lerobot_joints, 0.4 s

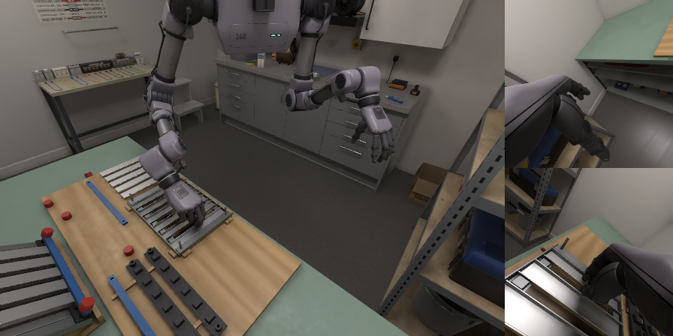R joints -18 23 106 48 -47 -39, 388 -306 40, 14 8 -99, 82 55 16, 6, tips 15 36 124, 21 58 126, 5 57 126, -12 42 56, -28 40 50. L joints -5 -4 131 -3 -89 -2, 410 260 214, 0 0 -100, -100 0 0, 96, tips 15 12 123, 26 -105 124, 5 -106 125, -16 -106 122, -40 -102 103. Torso joints 655. Base. Camera 933 -315 634, -76 27 -60, 32 95 2
{"right_j1.pos": -17.8, "right_j2.pos": 23.1, "right_j3.pos": 106.3, "right_j4.pos": 48.4, "right_j5.pos": -47.3, "right_j6.pos": -39.0, "right_grip.pos": 7, "right_thumb_x.pos": 15.2, "right_thumb_y.pos": 36.4, "right_thumb_z.pos": 124.0, "right_index_x.pos": 21.4, "right_index_y.pos": 57.9, "right_index_z.pos": 125.6, "right_middle_x.pos": 5.0, "right_middle_y.pos": 57.3, "right_middle_z.pos": 125.8, "right_ring_x.pos": -11.7, "right_ring_y.pos": 42.4, "right_ring_z.pos": 55.7, "right_little_x.pos": -27.8, "right_little_y.pos": 40.3, "right_little_z.pos": 50.4, "left_j1.pos": -4.9, "left_j2.pos": -3.6, "left_j3.pos": 131.2, "left_j4.pos": -2.7, "left_j5.pos": -89.3, "left_j6.pos": -2.4, "left_grip.pos": 100, "left_thumb_x.pos": 15.0, "left_thumb_y.pos": 12.0, "left_thumb_z.pos": 123.1, "left_index_x.pos": 25.9, "left_index_y.pos": -105.4, "left_index_z.pos": 124.4, "left_middle_x.pos": 5.0, "left_middle_y.pos": -106.2, "left_middle_z.pos": 125.3, "left_ring_x.pos": -16.1, "left_ring_y.pos": -106.3, "left_ring_z.pos": 121.7, "left_little_x.pos": -39.7, "left_little_y.pos": -102.0, "left_little_z.pos": 103.2, "t1.pos": 654.5, "forward.pos": 0.0, "left.pos": 0.0, "turn_left.pos": 0.0}

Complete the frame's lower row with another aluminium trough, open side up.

{"right_j1.pos": -19.5, "right_j2.pos": 26.9, "right_j3.pos": 113.8, "right_j4.pos": 46.6, "right_j5.pos": -49.9, "right_j6.pos": -31.4, "right_grip.pos": 8, "right_thumb_x.pos": 14.6, "right_thumb_y.pos": 35.5, "right_thumb_z.pos": 124.9, "right_index_x.pos": 21.2, "right_index_y.pos": 58.0, "right_index_z.pos": 125.6, "right_middle_x.pos": 5.0, "right_middle_y.pos": 57.4, "right_middle_z.pos": 125.8, "right_ring_x.pos": -11.7, "right_ring_y.pos": 40.9, "right_ring_z.pos": 60.2, "right_little_x.pos": -27.8, "right_little_y.pos": 39.3, "right_little_z.pos": 53.9, "left_j1.pos": -4.9, "left_j2.pos": -3.6, "left_j3.pos": 131.2, "left_j4.pos": -2.7, "left_j5.pos": -89.3, "left_j6.pos": -2.4, "left_grip.pos": 100, "left_thumb_x.pos": 15.0, "left_thumb_y.pos": 11.9, "left_thumb_z.pos": 123.1, "left_index_x.pos": 25.9, "left_index_y.pos": -105.4, "left_index_z.pos": 124.4, "left_middle_x.pos": 5.0, "left_middle_y.pos": -106.2, "left_middle_z.pos": 125.3, "left_ring_x.pos": -16.1, "left_ring_y.pos": -106.3, "left_ring_z.pos": 121.7, "left_little_x.pos": -39.7, "left_little_y.pos": -102.0, "left_little_z.pos": 103.2, "t1.pos": 654.5, "forward.pos": -0.2, "left.pos": -0.1, "turn_left.pos": 0.0}
